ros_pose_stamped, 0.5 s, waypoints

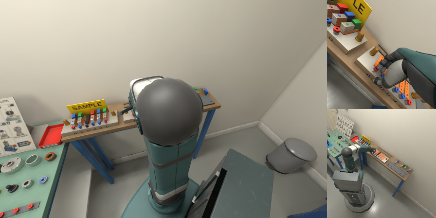R 427 -198 65, 2 -1 -100, 86 -51 2, 25, tips 15 27 124, 23 66 125, 7 67 125. Base. Head -53 44. Camera -12 108 600, 43 -57 -69, -80 -60 0
pose: {position: {x: 0.4266, y: -0.1979, z: 0.0646}, orientation: {x: 0.868, y: 0.496, z: 0.005, w: 0.008}}
gripper: {position: 0.0247}
thumb: {thumb_x: 0.0152, thumb_y: 0.0266, thumb_z: 0.1245}
index: {index_x: 0.0233, index_y: 0.0656, index_z: 0.1248}
middle: {middle_x: 0.0066, middle_y: 0.0670, middle_z: 0.1253}
base: {forward: 0.0000, left: 0.0000, turn_left: 0.000}
head: {pan: -0.924, tilt: 0.768}

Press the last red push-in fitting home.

pose: {position: {x: 0.4240, y: -0.1974, z: 0.0492}, orientation: {x: 0.868, y: 0.496, z: 0.001, w: 0.001}}
gripper: {position: 0.0261}
thumb: {thumb_x: 0.0152, thumb_y: 0.0264, thumb_z: 0.1244}
index: {index_x: 0.0236, index_y: 0.0678, index_z: 0.1256}
middle: {middle_x: 0.0066, middle_y: 0.0676, middle_z: 0.1253}
